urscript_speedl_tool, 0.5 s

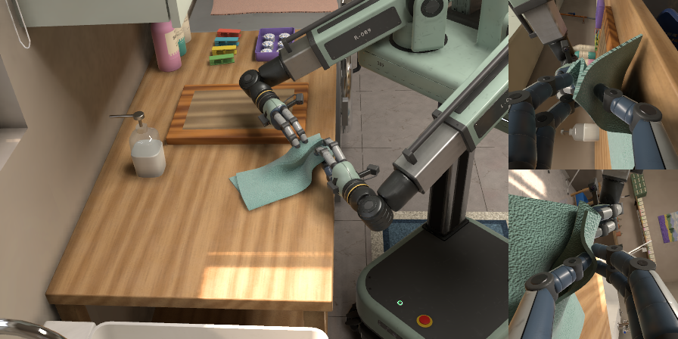R 26 956 1286, 45 18 -87, -13 -95 -27, 0, tips 0 -10 147, 12 5 147, -12 6 148. L 80 975 1247, -38 5 92, 7 100 -3, 12, tips 0 9 145, 12 -31 146, -12 -11 147. Camera 1051, -6 62 78, 100 9 0

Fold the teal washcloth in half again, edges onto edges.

speedl(in_tool([0.009, 0.028, -0.015, -0.13, 0.03, -0.04]), a=5) # right
rq_move(255) # right
set_thumb([0.000, 0.000, 0.000]) # right
set_index([0.000, 0.000, 0.000]) # right
set_middle([0.000, 0.000, 0.000]) # right
speedl(in_tool([0.000, 0.000, 0.000, 0.00, 0.00, 0.00]), a=5) # left
rq_move(255) # left
set_thumb([0.000, 0.000, 0.000]) # left
set_index([0.000, 0.000, 0.000]) # left
set_middle([0.000, -0.002, -0.001]) # left
